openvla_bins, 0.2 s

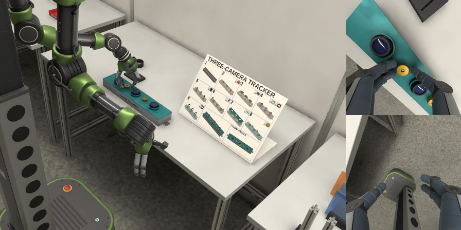R -108 175 1386, -8 77 63, -15 62 -77, 73, tips 0 -46 145, 12 44 147, -12 45 146. L -214 -142 1821, -8 77 63, 100 5 6, 30, tips 0 24 146, 12 -23 147, -12 -22 146. Base. Camera 1123, 8 -77 -63

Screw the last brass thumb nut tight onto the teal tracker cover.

128 128 128 128 128 128 147 128 128 128 128 128 128 128 128 128 128 128 128 128 128 128 60 128 128 128 128 128 128 128 128 128 128 128 128
